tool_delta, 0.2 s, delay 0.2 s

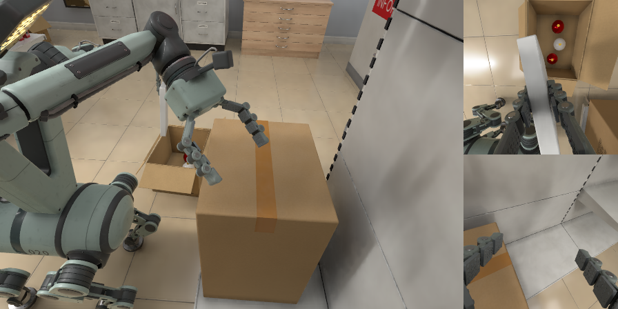R 28 286 318, 59 64 -49, -64 0 -77, 116. L -291 548 1081, -12 99 0, 98 12 13, 24. Camera 1139, 2 65 76, 100 -3 0

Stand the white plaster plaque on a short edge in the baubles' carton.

R500501500500500500500 L593487539486527523476
